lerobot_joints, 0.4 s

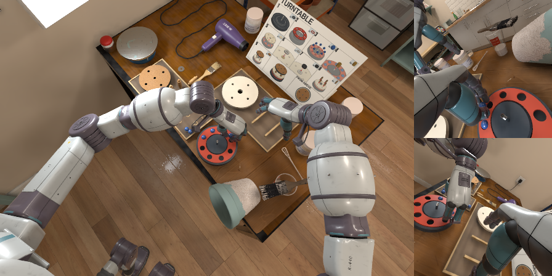R joints -50 137 88 72 117 -63 -44, 899 -215 903, 1 0 -100, 38 93 0, 119, tips 21 -14 151, 30 130 153, 6 130 154. L joints 101 20 -57 87 74 -75 -18, 806 -90 820, 0 0 -100, -29 96 0, 11, tips 22 -42 153, 33 -71 154, 9 -76 155. Torso joints 279. Base. Camera 481 -184 1695, 29 18 -94, 51 -86 -1
{"right_j1.pos": -49.7, "right_j2.pos": 136.7, "right_j3.pos": 88.0, "right_j4.pos": 72.5, "right_j5.pos": 117.2, "right_j6.pos": -63.2, "right_j7.pos": -44.2, "right_grip.pos": 100, "right_thumb_x.pos": 21.1, "right_thumb_y.pos": -14.0, "right_thumb_z.pos": 151.3, "right_index_x.pos": 29.9, "right_index_y.pos": 130.0, "right_index_z.pos": 153.3, "right_middle_x.pos": 6.1, "right_middle_y.pos": 130.4, "right_middle_z.pos": 154.1, "left_j1.pos": 100.5, "left_j2.pos": 20.3, "left_j3.pos": -56.7, "left_j4.pos": 86.7, "left_j5.pos": 74.5, "left_j6.pos": -75.0, "left_j7.pos": -18.5, "left_grip.pos": 9, "left_thumb_x.pos": 21.9, "left_thumb_y.pos": -42.3, "left_thumb_z.pos": 152.8, "left_index_x.pos": 33.5, "left_index_y.pos": -70.8, "left_index_z.pos": 154.1, "left_middle_x.pos": 9.3, "left_middle_y.pos": -75.7, "left_middle_z.pos": 154.8, "t1.pos": 279.5, "forward.pos": 0.0, "left.pos": 0.0, "turn_left.pos": 0.0}

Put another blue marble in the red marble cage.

{"right_j1.pos": -49.7, "right_j2.pos": 136.7, "right_j3.pos": 88.0, "right_j4.pos": 72.5, "right_j5.pos": 117.2, "right_j6.pos": -63.1, "right_j7.pos": -44.2, "right_grip.pos": 100, "right_thumb_x.pos": 21.9, "right_thumb_y.pos": -14.0, "right_thumb_z.pos": 151.5, "right_index_x.pos": 29.9, "right_index_y.pos": 130.2, "right_index_z.pos": 153.8, "right_middle_x.pos": 6.0, "right_middle_y.pos": 130.2, "right_middle_z.pos": 154.1, "left_j1.pos": 99.6, "left_j2.pos": 19.6, "left_j3.pos": -57.1, "left_j4.pos": 87.1, "left_j5.pos": 73.1, "left_j6.pos": -74.2, "left_j7.pos": -16.7, "left_grip.pos": 0, "left_thumb_x.pos": 21.8, "left_thumb_y.pos": -46.7, "left_thumb_z.pos": 151.9, "left_index_x.pos": 33.1, "left_index_y.pos": -69.1, "left_index_z.pos": 153.5, "left_middle_x.pos": 9.1, "left_middle_y.pos": -72.1, "left_middle_z.pos": 153.6, "t1.pos": 279.5, "forward.pos": 0.0, "left.pos": 0.1, "turn_left.pos": 0.0}
